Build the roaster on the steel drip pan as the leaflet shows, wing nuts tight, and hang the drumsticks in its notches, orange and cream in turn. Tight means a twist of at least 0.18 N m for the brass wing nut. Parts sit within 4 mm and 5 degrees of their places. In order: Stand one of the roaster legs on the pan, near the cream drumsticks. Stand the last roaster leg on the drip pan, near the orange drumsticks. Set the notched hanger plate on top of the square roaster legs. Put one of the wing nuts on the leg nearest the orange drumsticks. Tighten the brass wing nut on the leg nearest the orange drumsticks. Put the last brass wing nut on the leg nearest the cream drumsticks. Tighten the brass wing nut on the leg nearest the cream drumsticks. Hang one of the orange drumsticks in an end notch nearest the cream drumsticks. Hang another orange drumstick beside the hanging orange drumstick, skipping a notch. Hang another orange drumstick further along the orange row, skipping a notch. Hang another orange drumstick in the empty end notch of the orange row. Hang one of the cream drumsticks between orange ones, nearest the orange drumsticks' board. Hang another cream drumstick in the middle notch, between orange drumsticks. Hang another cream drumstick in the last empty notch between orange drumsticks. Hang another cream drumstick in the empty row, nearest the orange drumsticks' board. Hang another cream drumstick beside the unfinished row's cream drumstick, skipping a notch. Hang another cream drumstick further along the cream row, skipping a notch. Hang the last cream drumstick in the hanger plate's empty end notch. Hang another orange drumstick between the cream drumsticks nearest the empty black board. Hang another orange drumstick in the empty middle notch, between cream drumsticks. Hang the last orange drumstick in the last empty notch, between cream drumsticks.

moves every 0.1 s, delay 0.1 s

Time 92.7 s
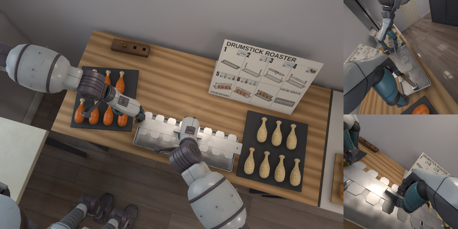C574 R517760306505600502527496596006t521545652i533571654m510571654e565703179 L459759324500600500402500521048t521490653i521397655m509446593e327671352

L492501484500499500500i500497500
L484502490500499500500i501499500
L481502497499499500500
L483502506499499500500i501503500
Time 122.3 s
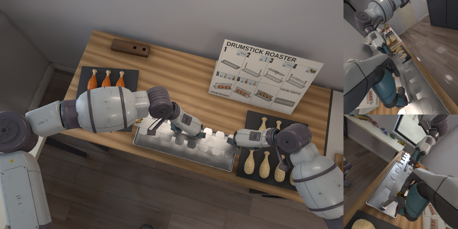C574 R571760295500600500404500529001t524542633i527572635m509556579e639710187 L516755307500600500404500528022t524472633i525412635m509446593e385681289

hold
hold
L497507501
L494514503
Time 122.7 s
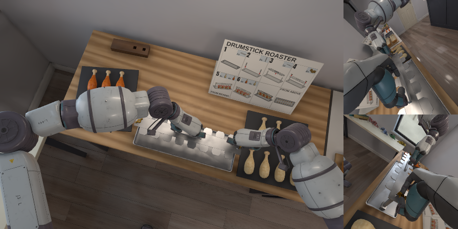C574 R571760295500600500404500529001t524542633i527572635m509556579e639710188 L516756307500600500404500528022t524472633i525412635m509446593e385681289

L496517502500499500500
L499514501
L500513500
R501501500 L499516500
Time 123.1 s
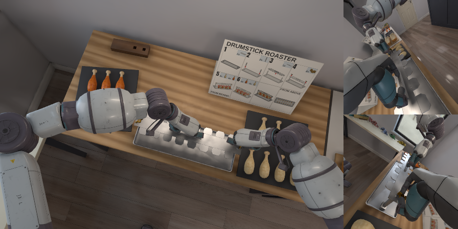C574 R571760295500600500404500529001t524542633i527572635m509556579e639710188 L515760308501600500404500527022t524472633i525412634m509446593e384684289

L499516500i499500502
Lt500499501
Rt501504499i501494497 Lt500497501i500502502m500500497
Lt500496500i500503501m500501496
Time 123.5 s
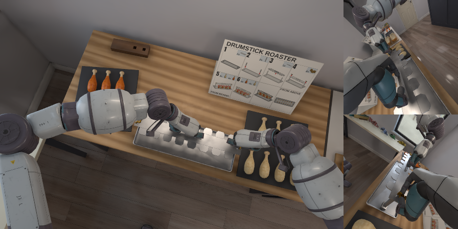C574 R571760294500600500404500529001t524542633i527572635m509556579e639710188 L515761308501600500404500527021t524471632i525412633m509446593e385685289

R500499502
R498499499 Lt501498501m500500496
R495501497 Lt501500502i500500502m500500496
R495503497 Li500499503m500500496
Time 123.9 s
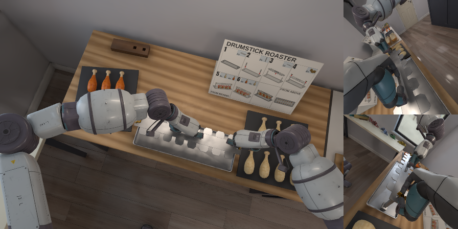C574 R570760293500600500404500529002t524542633i527571635m509556579e639710187 L515761307501600500404500527017t524468630i526415632m509446588e385685289

R496504498e501498499 Lt500502503i499498503m500500497
R498503500e501497500 Lm500499499e502501500
Lt500503503m500499501
Lm500500503
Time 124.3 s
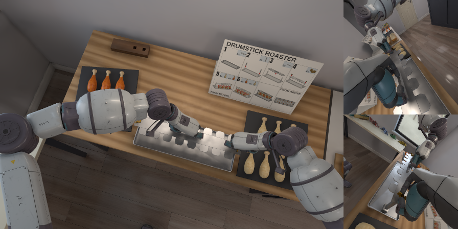C574 R569761292500600500404500529002t524542633i527571635m509556579e640709187 L515761307500600500404500527017t524468630i526415632m509446584e385685289

Li499497503m500500504
hold
Lt500503503m500500503
R501501503
R501501504 Lm500500502
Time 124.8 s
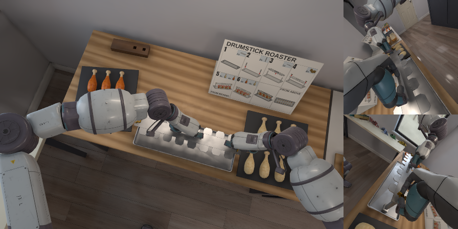C574 R569761292500600500404500529002t524542633i527571635m509556579e640709187 L515761307500600500404500527017t524468630i526415632m509446589e385684289

hold
hold
Lm500500501
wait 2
R500503501
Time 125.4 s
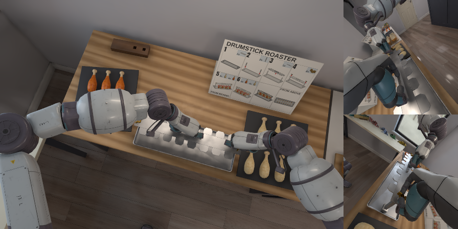C574 R569761293500600501404500529002t524542633i527571635m509556579e640709187 L515761307500600501404500527017t524468630i526415632m509446591e385684289

hold
R500504501
R500503502
R500503503
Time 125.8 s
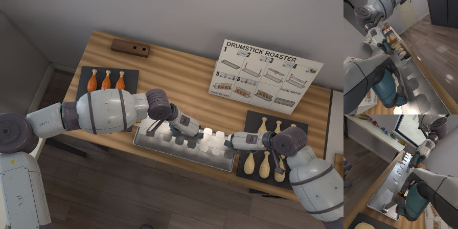C574 R569762292500600500404500529002t524542633i527571635m509556579e640710187 L515761307500600501404500527017t524468631i526415632m509446591e385684289

R501503503
R501504503
R500501502 L500501502
hold
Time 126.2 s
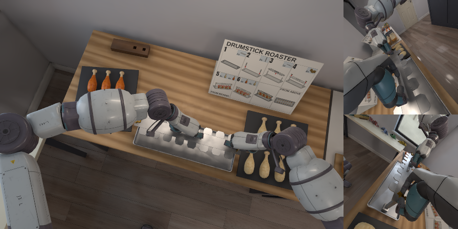C574 R569763293500600500404500529002t525541633i527571635m509556579e640710187 L515761307500600500404500527017t524468631i526415632m509446591e385684289

hold
L500504500t501502501
hold
hold
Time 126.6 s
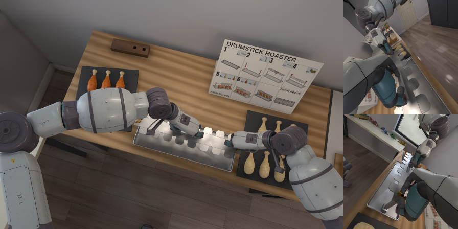C574 R569763293500600500404500529002t525541633i527571635m509556579e640710187 L515760308500600500404500527019t524470633i525414634m509446591e385684289

hold
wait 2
R500500500
hold
hold
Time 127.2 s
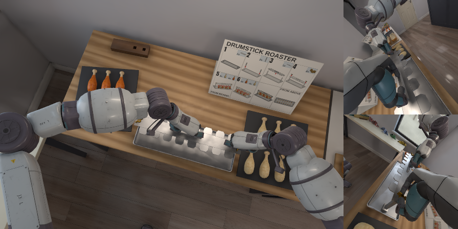C574 R569762293500600500404500529002t525541633i527571635m509556579e640710187 L515760308500600500404500527020t524470633i525414634m509446591e385684289

R500503501
hold
R501504501
R500500500 L500500501
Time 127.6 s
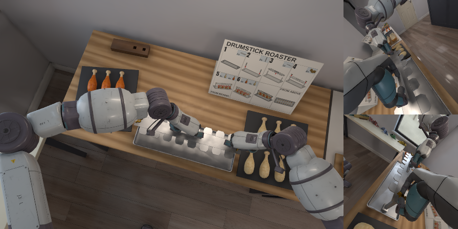C574 R569763293500600500404500529002t525541633i527571635m509556579e640710187 L515760308500600500404500527020t524470633i525414634m509446591e385684289

hold
L500501500t500501500
hold
R500501500
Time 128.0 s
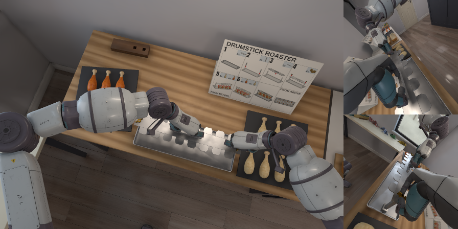C574 R569762293500600500404500529002t525541633i527571635m509556579e640710187 L516760308500600500404500527021t524471633i525413634m509446591e385684289

hold
R501500502 L500503501i500499501m500500502
R501497504 L500507501
R502496506 L500510501i500498501m500500501
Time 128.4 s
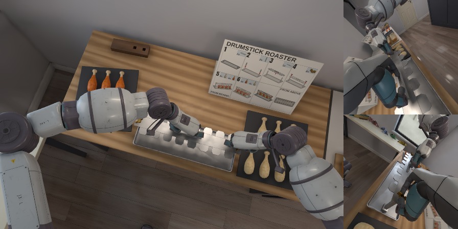C574 R569762293500600500404500529002t525541633i527571635m509556579e640710187 L515760308500600500404500527021t524471633i525413634m509446592e385684289

R503498510 L499514501i499498502
R503501510 L499516501i499497503
R502501507
Lt500501502
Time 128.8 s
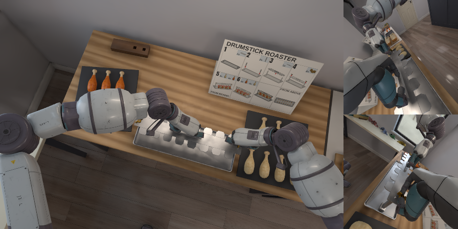C574 R570761296500600500404500529002t525541633i527571635m509556579e638710190 L515760308501600500404501527021t524471632i525413633m509446593e385685289

Li499497504
R501501502
Li499496505
Lt499502503
Li498495506
R502501503
Li498494506
